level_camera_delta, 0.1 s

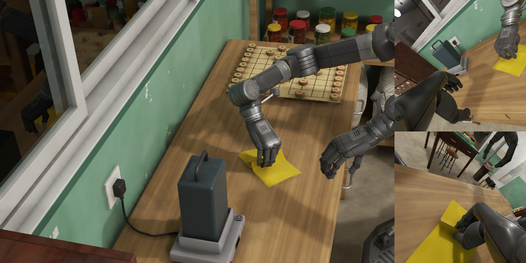R 142 1137 1455, 1 100 -2, 52 -2 -86, 1, tips 15 30 124, 21 45 124, 3 47 124, -13 47 122, -27 49 109. L 297 1001 1232, -18 98 -2, 98 18 12, 53, tips 15 -12 124, 21 -81 125, 4 -80 125, -12 -81 122, -28 -82 109. Camera 1153, -4 57 82, 100 7 0

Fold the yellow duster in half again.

R500499502500500500499t505539482i497481490m502491495r500500500l500500500 L499500500500500500499t500500500i499501501m501501500l500501501
